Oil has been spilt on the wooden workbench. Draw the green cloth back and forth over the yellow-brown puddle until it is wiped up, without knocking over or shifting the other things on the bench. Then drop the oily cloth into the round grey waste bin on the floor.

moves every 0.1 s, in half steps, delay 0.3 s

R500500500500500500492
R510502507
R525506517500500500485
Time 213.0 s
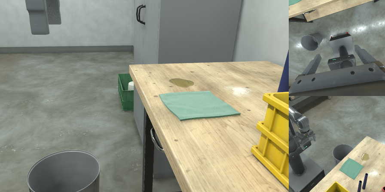C523 R465513344500600500518500402110e368437323

R546516532
R564524547500498500477
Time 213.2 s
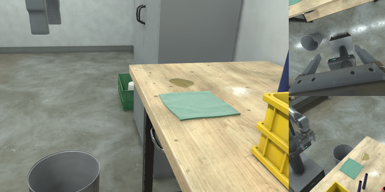C523 R465513344500600500518500402110e368437323

R576530555
R582528557500498500484
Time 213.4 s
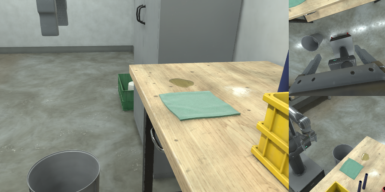C523 R467514346500600500518500402110e371437323

R581526561
R580528567502498499493
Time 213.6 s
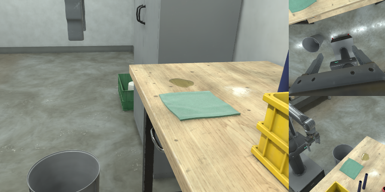C523 R476517352500600500519500402090e379438325

R581528566
R583528561499498498492
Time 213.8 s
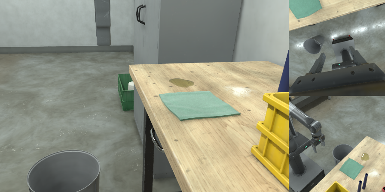C523 R485520359499600500520500402079e389439328

R584530558
R583532561501498497492
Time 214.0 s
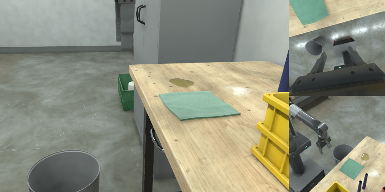C523 R493524366499600500520500402072e399442331

R581532561
R581530560
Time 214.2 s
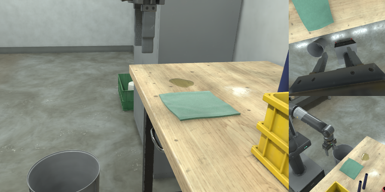C523 R502527373499600499521500402064e409446335

R578538559
R576548555500498500500
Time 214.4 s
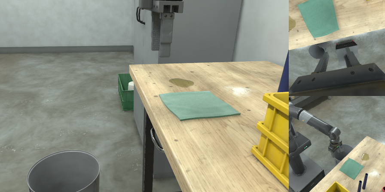C523 R511530379500600500522500402056e419451339

R565562545
R550572536
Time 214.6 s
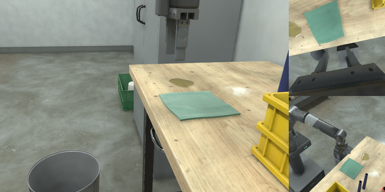C523 R520534386500600500522500402056e428457343

R532564522
R518548511
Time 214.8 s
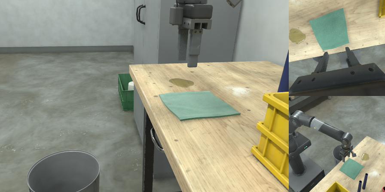C523 R528539392499600499523500403056e437465348

R508526503
hold
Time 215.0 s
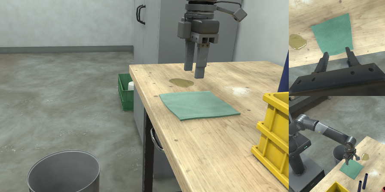C523 R532547395499600499523500403056e443472351

R500500500
hold
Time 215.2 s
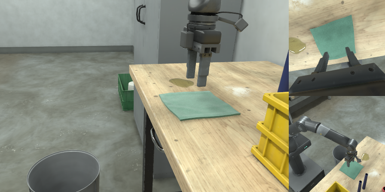C523 R534551396499600499523500403056e445475353

hold
R501508502
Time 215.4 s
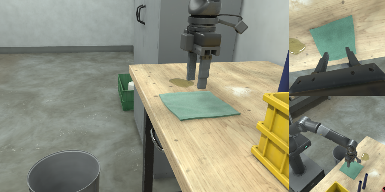C523 R534552396500600500523500403056e446476353

R503522503500498500500
R509538505500496500500
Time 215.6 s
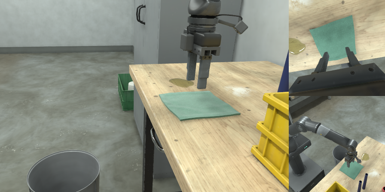C523 R534553396500600500523500403056e446475353

R511546506
R509546505500498500500
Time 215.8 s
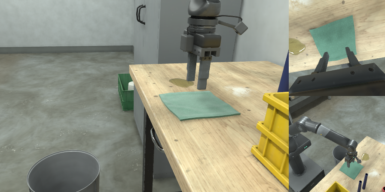C523 R534553396500600500523500403056e446476353

R503536503500498500500
R499526503
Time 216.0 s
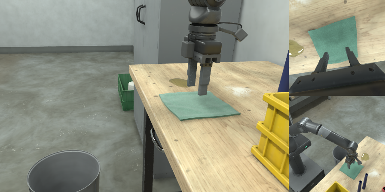C523 R535558397500600500524500403056e447477353

R498518501
R497510499
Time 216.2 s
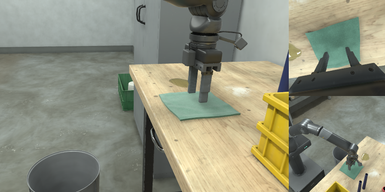C523 R536563397500600500525500403056e449480354

hold
R500500500
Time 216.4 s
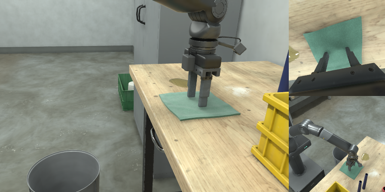C523 R536566398500600500525500403056e449481354

R500502500500498500490
R500500500500498500490
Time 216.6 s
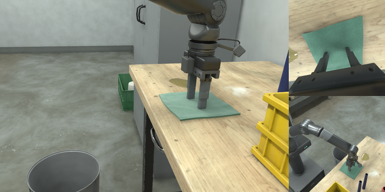C523 R536566397500600500525500403056e449481354

R500500500500500500490
hold
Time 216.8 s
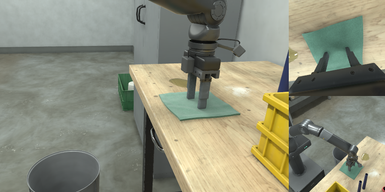C523 R536567397500600500525500403056e449481354

R500500500500500500490
R500500500500500500490
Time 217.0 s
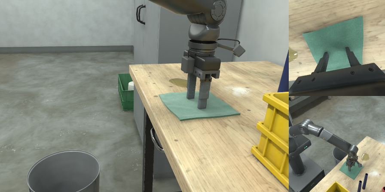C523 R536566397500600500526500403056e449481354

R500500500500500500490
R500500500500500500490
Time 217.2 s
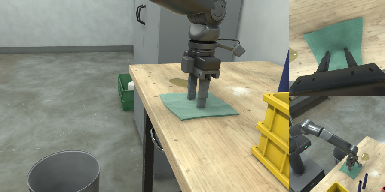C523 R536567397500600500526500403042e449481354

R500500500500500500490
R500502500500500500490
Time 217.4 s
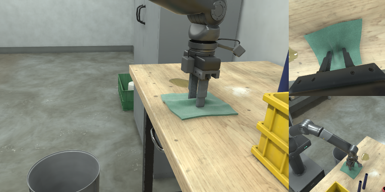C523 R536566397500600500526500403033e449481354

R500502500500500500490
R500500500500500500492
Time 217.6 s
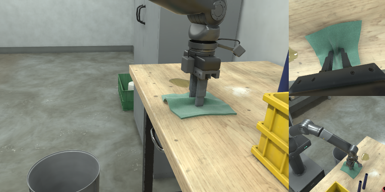C523 R536566397500600500526500403026e449481354

R500500500500500500494
hold
